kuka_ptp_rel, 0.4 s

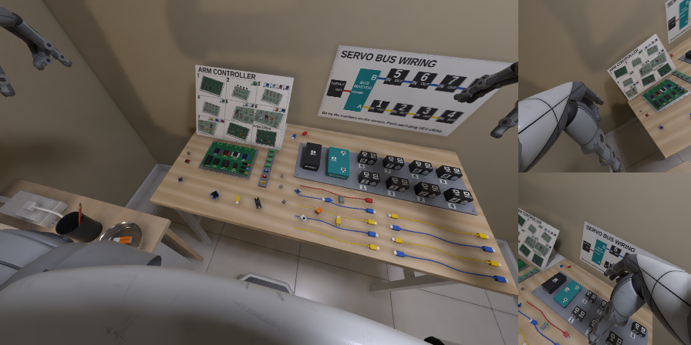R joints 55 94 -44 97 -71 57 -166, 584 -365 389, -5 29 -96, 99 17 0, 104, tips 9 -10 133, 25 112 135, 6 113 135, -11 113 131. L joints -15 80 60 126 93 -99 26, 388 552 455, 0 0 -100, -100 0 0, 84, tips 9 10 133, 20 -112 135, 6 -68 121, -12 -77 127. Torso joints 763. Base. Head 14 54. Camera 124 18 651, 56 14 -81, 25 -97 0

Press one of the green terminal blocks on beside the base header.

L: GRIP(72.8)
L: SET_index({index_x -1.0, index_y 0.0, index_z 0.0})
L: SET_middle({middle_x 0.8, middle_y 5.9, middle_z -19.7})
L: SET_ring({ring_x 1.6, ring_y 12.0, ring_z -35.0})
